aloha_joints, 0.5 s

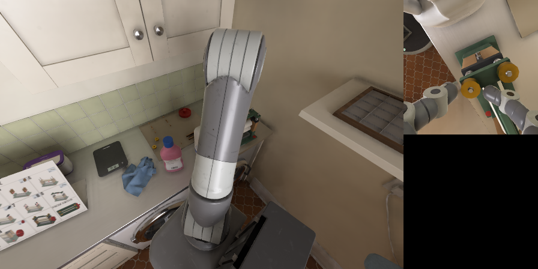R joints 63 22 -4 107 -13 58 -37, 276 -472 230, 2 -2 -100, 70 -72 3, 33, tips 0 -29 176, 30 124 157, 0 27 178, -30 122 159. Torso joints 905. Base. Head -49 49. Camera -9 98 861, 43 -49 -76, -75 -66 0
[1.094, 0.387, -0.064, 1.867, -0.222, 1.009, -0.654, 0.21, 0.000, -0.029, 0.176, 0.030, 0.124, 0.157, 0.000, 0.027, 0.178, -0.030, 0.122, 0.159, 0.905, 0.000, 0.000, 0.000, -0.849, 0.860]

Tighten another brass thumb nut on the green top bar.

[1.178, 0.400, 0.031, 1.865, -0.257, 1.004, -1.136, 0.22, 0.000, -0.030, 0.175, 0.030, 0.124, 0.157, 0.000, 0.027, 0.177, -0.030, 0.125, 0.157, 0.905, 0.000, 0.000, 0.000, -0.847, 0.861]
